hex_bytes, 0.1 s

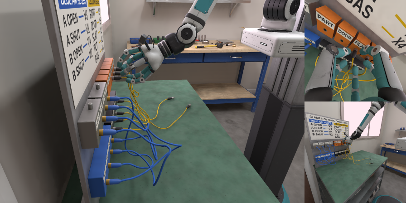R -96 228 699, -86 50 -9, 6 27 96, 48, tips 0 -32 146, 30 -10 147, 18 26 146, -18 26 147, -30 -10 147. Base. Camera 520, 0 45 90, 100 -1 0

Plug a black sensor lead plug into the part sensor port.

7E8886709770824890AEE800800800800800800800800800800800800800800800800800800
